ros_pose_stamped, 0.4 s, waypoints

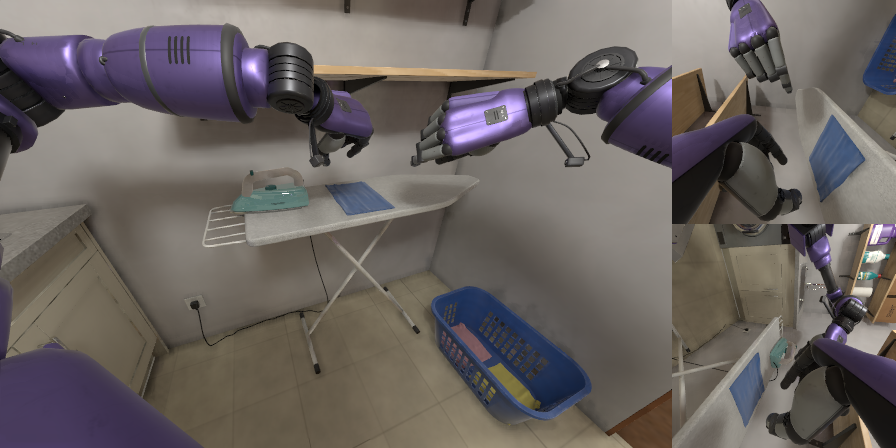R 934 60 1080, 63 53 -56, -65 76 0, 36, tips 26 38 218, 26 125 220, 11 76 130, -17 70 115, -37 68 104. L 870 329 1080, 57 46 -68, -74 64 -19, 36, tips 26 -39 218, 27 -126 219, 11 -76 130, -17 -70 116, -37 -68 104. Camera 201 37 1258, 78 36 -51, 41 -91 -1
right_pose: {position: {x: 0.9342, y: 0.0603, z: 1.0798}, orientation: {x: -0.304, y: 0.830, z: 0.162, w: 0.438}}
right_gripper: {position: 0.0362}
right_thumb: {thumb_x: 0.0261, thumb_y: 0.0382, thumb_z: 0.2179}
right_index: {index_x: 0.0265, index_y: 0.1250, index_z: 0.2197}
right_middle: {middle_x: 0.0106, middle_y: 0.0761, middle_z: 0.1299}
right_ring: {ring_x: -0.0174, ring_y: 0.0703, ring_z: 0.1154}
right_little: {little_x: -0.0374, little_y: 0.0682, little_z: 0.1044}
left_pose: {position: {x: 0.8702, y: 0.3289, z: 1.0805}, orientation: {x: -0.415, y: 0.818, z: 0.084, w: 0.389}}
left_gripper: {position: 0.0363}
left_thumb: {thumb_x: 0.0264, thumb_y: -0.0386, thumb_z: 0.2177}
left_index: {index_x: 0.0266, index_y: -0.1261, index_z: 0.2194}
left_middle: {middle_x: 0.0106, middle_y: -0.0760, middle_z: 0.1296}
left_ring: {ring_x: -0.0175, ring_y: -0.0704, ring_z: 0.1156}
left_little: {little_x: -0.0370, little_y: -0.0680, little_z: 0.1043}

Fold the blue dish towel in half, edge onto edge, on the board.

right_pose: {position: {x: 0.9362, y: 0.0569, z: 1.0793}, orientation: {x: -0.300, y: 0.834, z: 0.157, w: 0.435}}
right_gripper: {position: 0.0364}
right_thumb: {thumb_x: 0.0260, thumb_y: 0.0379, thumb_z: 0.2181}
right_index: {index_x: 0.0260, index_y: 0.1252, index_z: 0.2197}
right_middle: {middle_x: 0.0104, middle_y: 0.0761, middle_z: 0.1300}
right_ring: {ring_x: -0.0173, ring_y: 0.0702, ring_z: 0.1152}
right_little: {little_x: -0.0369, little_y: 0.0685, little_z: 0.1037}
left_pose: {position: {x: 0.8666, y: 0.3260, z: 1.0805}, orientation: {x: -0.416, y: 0.821, z: 0.089, w: 0.380}}
left_gripper: {position: 0.0361}
left_thumb: {thumb_x: 0.0264, thumb_y: -0.0381, thumb_z: 0.2175}
left_index: {index_x: 0.0267, index_y: -0.1257, index_z: 0.2188}
left_middle: {middle_x: 0.0104, middle_y: -0.0758, middle_z: 0.1297}
left_little: {little_x: -0.0367, little_y: -0.0681, little_z: 0.1038}
